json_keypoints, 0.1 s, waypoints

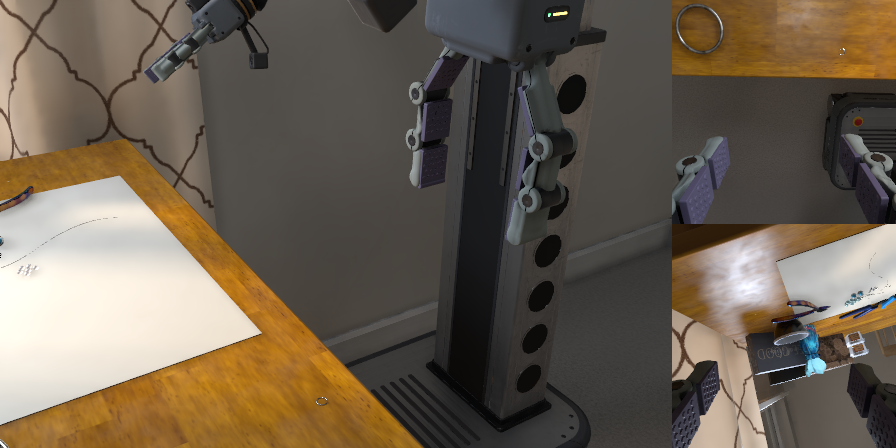R 399 -208 138, 84 3 -55, 15 95 28, 89. L 406 482 219, 2 -4 -100, 5 -100 4, 78. Camera 693 794 408, -45 -77 -45, -86 51 0
{"right": {"points": [298.8, -211.9, 203.7, 391.1, -260.1, 123.0, 407.3, -156.7, 153.3]}, "left": {"points": [403.0, 486.6, 339.2, 408.1, 432.7, 221.5, 403.3, 530.5, 217.3]}}

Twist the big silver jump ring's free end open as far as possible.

{"right": {"points": [312.8, -207.2, 204.6, 398.7, -233.5, 115.5, 418.5, -163.9, 150.3]}, "left": {"points": [413.9, 480.3, 325.7, 425.2, 434.1, 209.9, 416.9, 505.0, 203.0]}}
